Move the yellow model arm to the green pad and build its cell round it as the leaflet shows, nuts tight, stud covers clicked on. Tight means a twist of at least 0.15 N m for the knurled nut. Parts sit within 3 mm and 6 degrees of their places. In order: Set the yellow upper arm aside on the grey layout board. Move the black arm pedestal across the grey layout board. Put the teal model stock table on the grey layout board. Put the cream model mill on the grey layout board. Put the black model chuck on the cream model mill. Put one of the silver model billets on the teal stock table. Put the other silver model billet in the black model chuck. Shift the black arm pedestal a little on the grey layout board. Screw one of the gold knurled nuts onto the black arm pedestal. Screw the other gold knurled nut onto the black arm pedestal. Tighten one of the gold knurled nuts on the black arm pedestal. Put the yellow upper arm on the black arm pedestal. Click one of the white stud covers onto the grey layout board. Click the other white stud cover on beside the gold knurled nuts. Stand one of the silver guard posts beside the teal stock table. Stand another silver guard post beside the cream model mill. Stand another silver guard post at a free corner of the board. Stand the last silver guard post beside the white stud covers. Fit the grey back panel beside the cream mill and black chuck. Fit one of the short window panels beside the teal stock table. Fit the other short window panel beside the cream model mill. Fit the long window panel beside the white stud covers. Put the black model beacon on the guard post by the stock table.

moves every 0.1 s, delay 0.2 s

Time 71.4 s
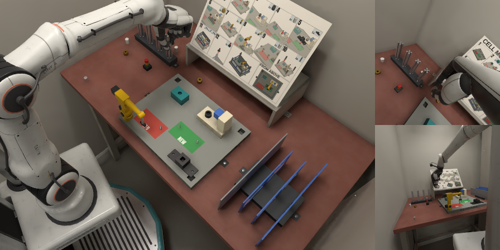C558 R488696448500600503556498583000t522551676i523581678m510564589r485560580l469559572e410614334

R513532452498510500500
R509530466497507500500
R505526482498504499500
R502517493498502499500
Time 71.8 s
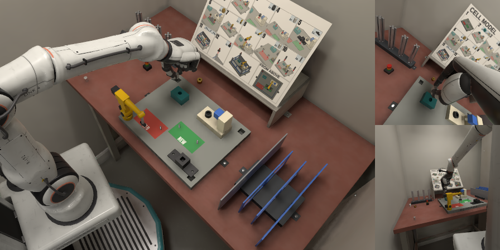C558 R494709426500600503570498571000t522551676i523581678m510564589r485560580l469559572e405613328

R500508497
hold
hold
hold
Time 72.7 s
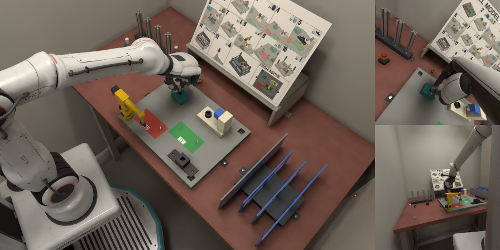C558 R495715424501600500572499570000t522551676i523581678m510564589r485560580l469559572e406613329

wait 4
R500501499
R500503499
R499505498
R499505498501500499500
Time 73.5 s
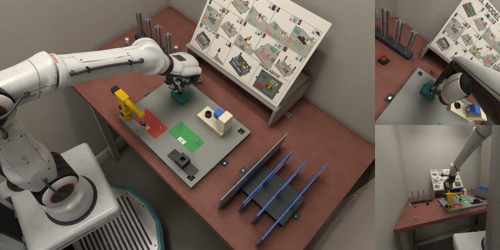C558 R495716424501600500572499570000t522551676i523581678m510564589r485560580l469559572e406613329

R499505499
R500505499
R500505499
R500505499
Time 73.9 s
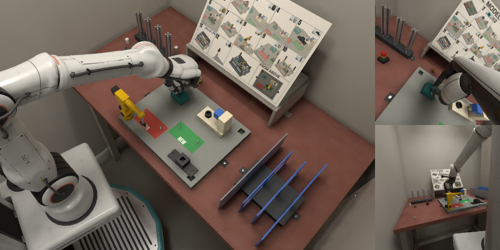C558 R495718424502600501572498570000t522551676i523581678m510564589r485560580l469559572e406613330

R500505499
hold
R500501499
R500499499
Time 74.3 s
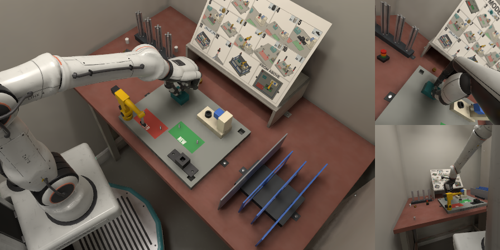C558 R495720424502600501572498570001t522551676i523581678m510564589r485560580l469559572e407613330

hold
hold
hold
hold
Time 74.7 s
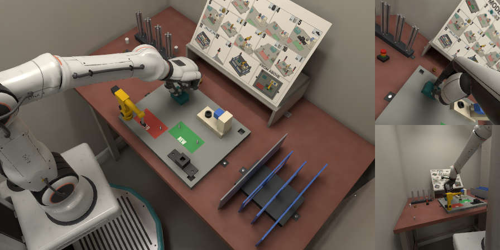C558 R495720424502600501572498570001t522551676i523581678m510564589r485560580l469559572e407613330

hold
Rt501505499i501495499
Rt501500500i500499500
Rt500499500i500501500
R500499499t500498500i500502500
Rt500498500i500502500
Rt500498500i500503500
R500497500t500495500i499506500m500498506r500499502l501498504
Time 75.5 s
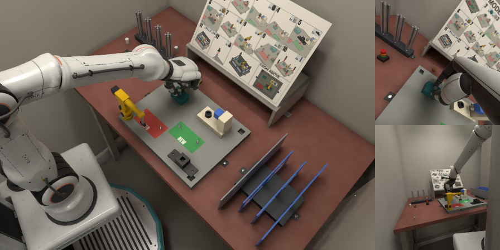C558 R495720424502600501572498570004t522548677i523583678m510564589r485560580l469559572e407613330

R499494500m500499506r500497509l500498504
R498484500i499504500m499498511l501497509
R493474501499499499500m499500506r500499505l500499505
R474475506498496498500m499501506r500500503
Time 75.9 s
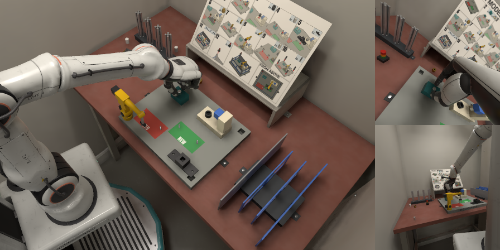C558 R495717424502600501572498569011t522543677i522589678m509562596r486557587l469557577e406613329

R452484512498493498500m500500503r500500503l501500502
R440495516497491498500m500500503
R438502517497490497500m500500503r500500503l501500502
R436506517497489497500m500500503r500500503l500500502
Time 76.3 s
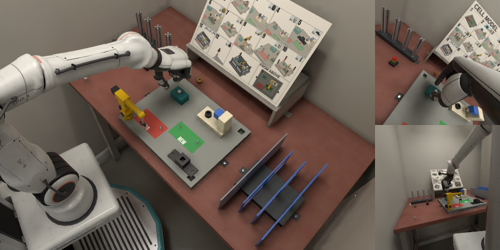C558 R478710428506600499565497576011t522543676i522590678m509562602r486557591l469556582e400614320

R435506516497489497500l500500502
R435506516496489497500m500500502
R435506517497488497500m500500501l501499501
R436507517497488497500
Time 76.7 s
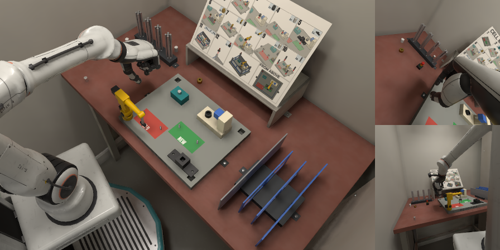C558 R454711435513599496555497584011t522543676i522589678m509562604r486557594l469556584e401615314

R436507516497488498500
R435507517498489498500
R438507516498490498500
R443510514498491498500
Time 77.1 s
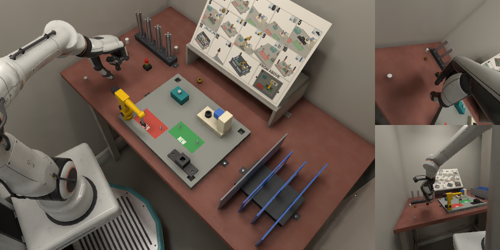C558 R424714443522597494538497592011t522543676i522589678m509562605r486557594l470555584e406614318

R451515512499493499500
R469519507499495500500
R487519502
R496512500
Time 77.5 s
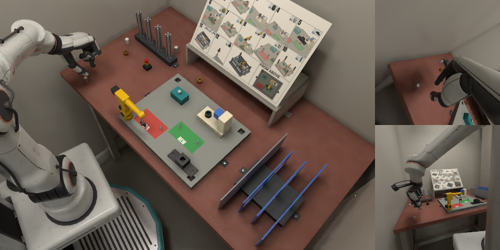C558 R404720449527596494528498596011t522543676i522589678m509562605r486557594l470555584e406613328

R499505499
hold
hold
hold
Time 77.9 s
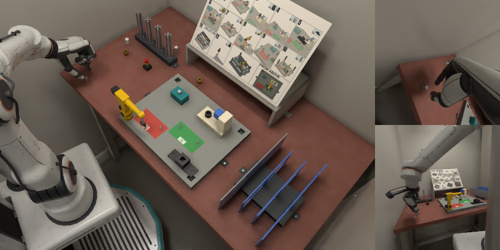C558 R403723449526596494528498596011t522543676i522589678m509562605r486557594l470555584e405613330

hold
hold
R496509501
R492519503
R493523503
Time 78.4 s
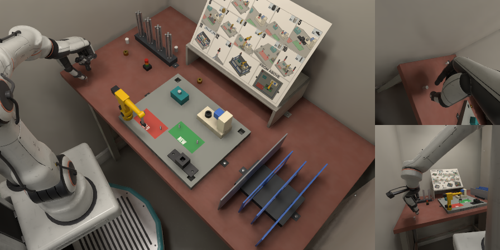C558 R402723449525597495528498596011t522543676i522589678m509562605r486557594l470555584e405613331

R497519501
R500511499
R500503499
hold
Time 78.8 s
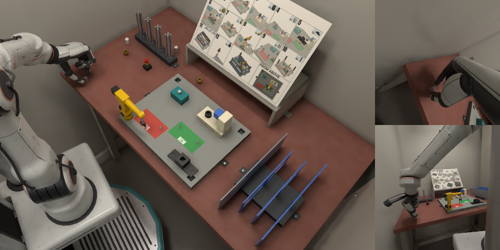C558 R400732450526596494528499596011t522543676i522589678m509562605r486557594l470555584e403614337

hold
Rt499502500i500496500
Rt499504500i500494500
Rt500504500i501494500
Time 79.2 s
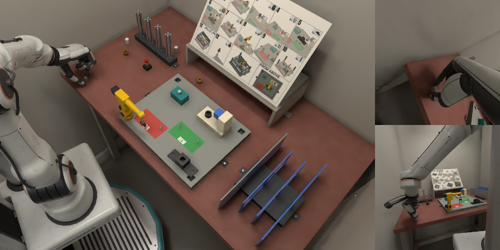C558 R400733450525597495528498596009t522544676i522588679m509562605r486557594l470555584e403614337

Rt500504500i501493500
Rt500504500i501494500
Rt500504500i501493500
Rt500501500i500497499
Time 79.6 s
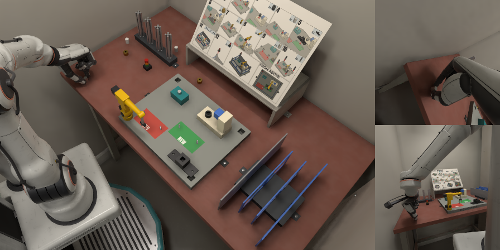C558 R400733450525597495528498596002t521548677i523581679m509562605r486557594l470555584e403614337

Rt501505498i501494497m500500498r500500498l500500499
Rt501509497i501491496m500499495r500500496l501500496
R501499500r500500496l501501496
R501497500m500500495r500500496l502501496
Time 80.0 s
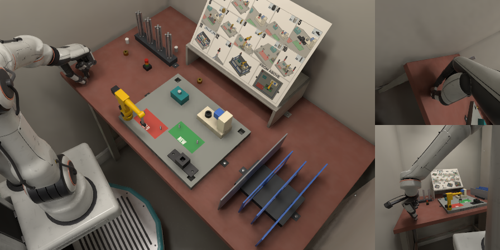C558 R400733450525597495528498596001t521548676i523579678m509562603r486557592l470555583e403614337

R503488498500501501500m500500495r500500496l501501496
R509479496r500501496
R526476489500503500500m500500496r500501496l500501497
R544479481500505500500m500500496r500501496l500501497
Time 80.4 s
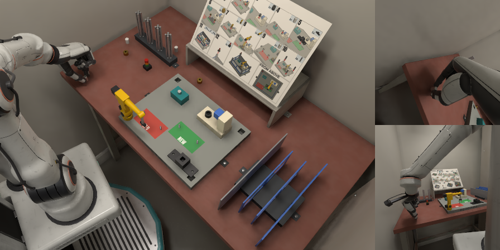C558 R403727449525597494529498596000t521549676i523579678m509562597r486557586l470557577e405613333

R556483476500506500500
R561487475500507500500m500500496r500501496l500501497
R561491475500508499500
R563491474499509499500m500501497r500501497l500501498
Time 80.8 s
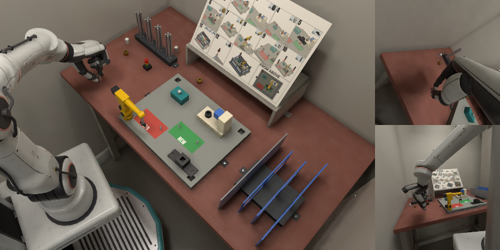C558 R423721441523597493536498593001t521549676i523579678m509562593r486558583l470558575e406614319

R562490474499509499500t502509498m500502498r499502498l500501499
R563491473499509498500
R563491473500509498500
R563490474500510498500
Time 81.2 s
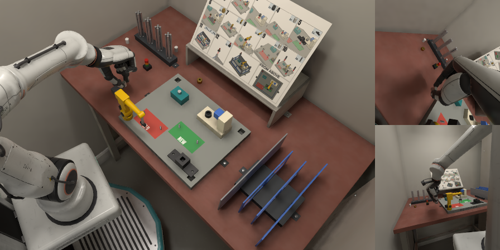C558 R454717428522597489549499587001t521549676i523579678m509564590r486560580l469559572e401615311

R562490474499510498500
R563491474499509498500
R564490474499509498500
R562490474499508498500
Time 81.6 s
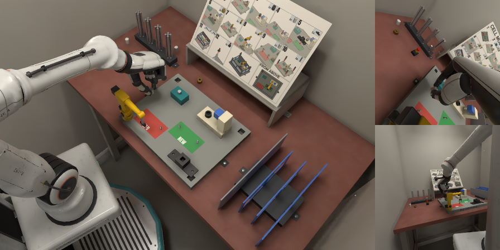C558 R481712416520597486561499580001t522549677i523579678m509564590r486560580l469559572e397615314

R562491474500508498500
R563491473500508498500
R560495475499507498500
R551500479499505498500
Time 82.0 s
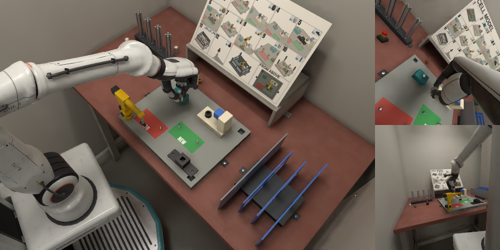C558 R504709407518597485568499573001t522549677i523579678m509564590r486560580l469559572e400614324

R533509486499503498500
R516515492
R505512497
R501505499
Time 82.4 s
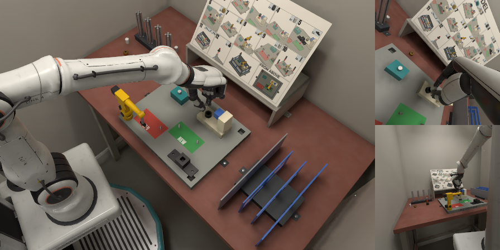C558 R519713400518597483572499570001t522549677i523579678m509564590r486560580l469559572e407613330

R500500500500501499500
hold
hold
hold
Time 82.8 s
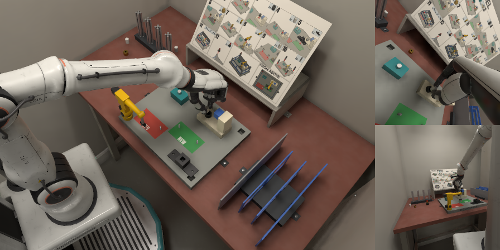C558 R520714400518597482573499569001t522549677i523579678m509564590r486560580l469559572e408613330

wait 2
R500500499
R501502499500500499500
R502504500499500498500
R502505500
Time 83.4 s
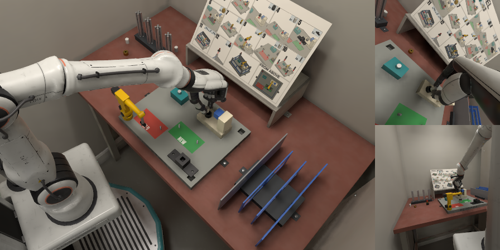C558 R520714400519597482572498569001t522549677i523579678m509564590r486560580l469559572e408613330

R502505500500500499500
R501505500500500499500
R500505500
R500505499
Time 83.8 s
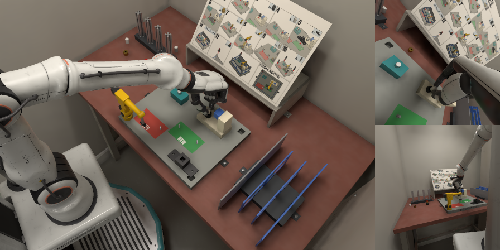C558 R521716400521596481572498569001t522549677i523579678m509564590r486560580l469559572e409613331

R500505499
R499504499
hold
hold
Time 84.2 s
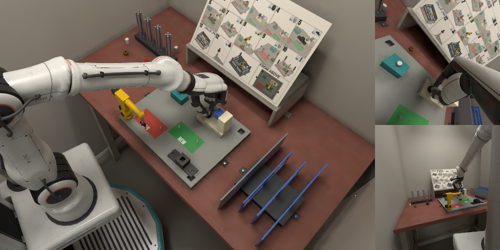C558 R521719400521596481572498569001t522549677i523579678m509564590r486560580l469559572e410614332

R500498500t501507498i501494498m500500499r500501499
Rt500503499i500498499
Rt500499500i500501500m500500501r500499500
Ri500501500m500500501r500499500
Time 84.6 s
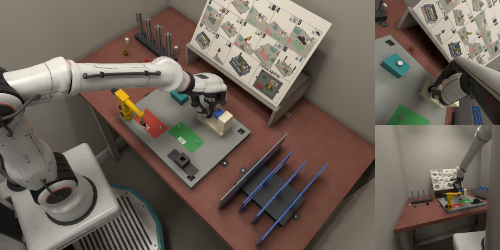C558 R521719400521596481572498569003t521548677i523580678m509564589r486560580l469559572e410614332

R500499499t500498500i500502500
Rt500498500
R500498499t500495500i499506500m500499501r500500501l500499501
R499495499t500490500i498512500m500500503r500499506l501498505
R497484497501499501500t500486500i498517500m500496507r500499505l500498504
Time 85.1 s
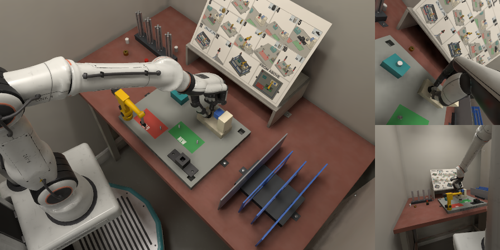C558 R521719400521596481572498569006t521546677i523582678m510564590r486560580l469559572e410614332

R493476493503499502500i499514500m499499505r500498510l501498508
R486481484505499505500t500495500m499499509l500499505
R479491477508499509500t500499500r500499506l501500504
R476497475510498510500m500500508r500500503l501500502
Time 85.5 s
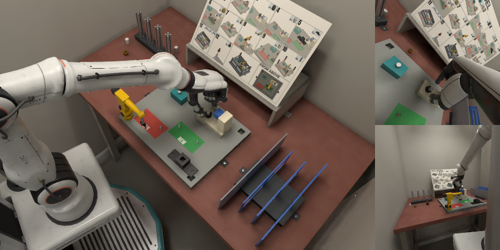C558 R519712399519597485572497570026t521533677i521599678m509562597r486557588l469556579e404613328

R476498475509498510500m500500503r500500502l501500502
R476500476508499509500m500500503l500500502
R483501483506499507500r500500501l500499502
R492501492
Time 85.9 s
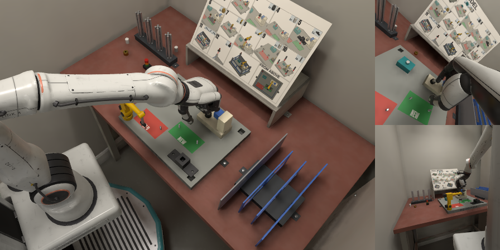C558 R506710388506600500570496571028t521532677i521601678m509561604r486557593l470556583e393615324

hold
hold
hold
B497496500
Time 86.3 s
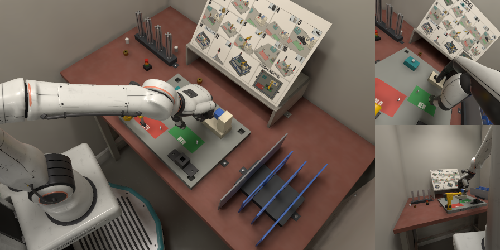C558 R504711386503600502569497572028t521532677i521601678m509561605r486557594l469555584e391615324

B489487500
R500499498 B479474500
B471465500
B466459500
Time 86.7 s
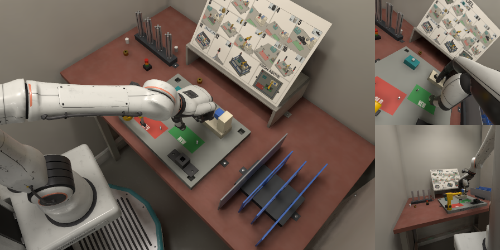C558 R503711380502600501570498572028t521532677i521601678m509561605r486557594l469555584e391615317

B466460500
B472466500
B480476500
B490489500
